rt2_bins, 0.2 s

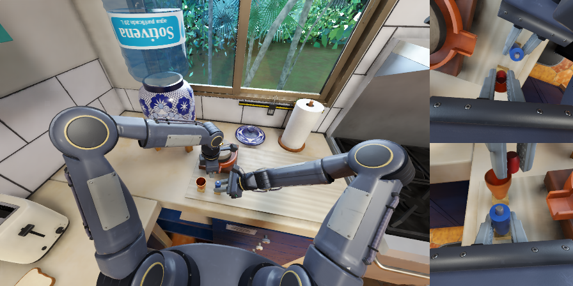R 403 38 59, 7 82 -57, 100 -8 0, 24. L 423 67 139, 0 0 -100, -98 -21 0, 17. Base. Camera 54 9 694, 70 8 -71, 12 -99 0

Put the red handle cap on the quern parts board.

0 128 128 129 128 128 128 254 134 136 125 128 128 153 255 128 128 128
